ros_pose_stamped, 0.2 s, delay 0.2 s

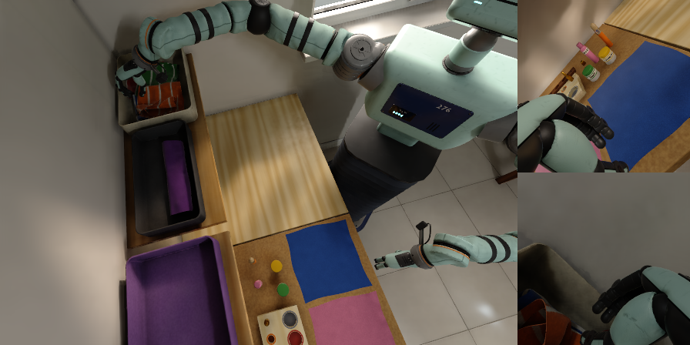R 497 -722 439, 19 -19 -96, 67 -69 27, 20, tips 13 23 104, 18 55 105, 3 55 105. L 430 163 123, 0 0 -100, -79 61 0, 26, tips 13 -20 104, 18 -59 105, 3 -58 105. Base. Camera 664 -105 955, -29 -28 -92, -58 81 -7
right_pose: {position: {x: 0.4971, y: -0.7225, z: 0.4388}, orientation: {x: 0.918, y: 0.372, z: 0.051, w: 0.125}}
right_gripper: {position: 0.0198}
right_thumb: {thumb_x: 0.0128, thumb_y: 0.0231, thumb_z: 0.1042}
right_index: {index_x: 0.0177, index_y: 0.0555, index_z: 0.1050}
right_middle: {middle_x: 0.0031, middle_y: 0.0554, middle_z: 0.1052}
left_pose: {position: {x: 0.4300, y: 0.1630, z: 0.1232}, orientation: {x: -0.442, y: 0.897, z: 0.000, w: 0.001}}
left_gripper: {position: 0.0260}
left_thumb: {thumb_x: 0.0125, thumb_y: -0.0199, thumb_z: 0.1045}
left_index: {index_x: 0.0175, index_y: -0.0585, index_z: 0.1051}
left_middle: {middle_x: 0.0030, middle_y: -0.0584, middle_z: 0.1055}
base: {forward: 0.0000, left: 0.0000, turn_left: 0.000}

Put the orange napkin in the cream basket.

right_pose: {position: {x: 0.4804, y: -0.7067, z: 0.4708}, orientation: {x: 0.909, y: 0.400, z: 0.047, w: 0.111}}
right_gripper: {position: 0.0197}
right_thumb: {thumb_x: 0.0127, thumb_y: 0.0232, thumb_z: 0.1041}
right_index: {index_x: 0.0177, index_y: 0.0562, index_z: 0.1048}
right_middle: {middle_x: 0.0030, middle_y: 0.0555, middle_z: 0.1054}
left_pose: {position: {x: 0.4298, y: 0.1633, z: 0.1233}, orientation: {x: -0.442, y: 0.897, z: -0.001, w: 0.000}}
left_gripper: {position: 0.0262}
left_thumb: {thumb_x: 0.0125, thumb_y: -0.0195, thumb_z: 0.1045}
left_index: {index_x: 0.0176, index_y: -0.0593, index_z: 0.1052}
left_middle: {middle_x: 0.0030, middle_y: -0.0590, middle_z: 0.1054}
base: {forward: 0.0000, left: -0.0001, turn_left: 0.000}
